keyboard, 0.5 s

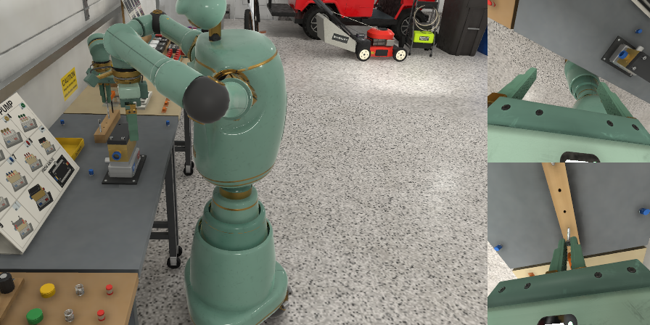R -518 598 1545, 1 100 1, -100 1 -4, 9. L -268 445 969, 0 100 0, -30 0 95, 110. Base. Camera 1567, 2 49 87, 100 -4 0

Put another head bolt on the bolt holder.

R> f12 x5
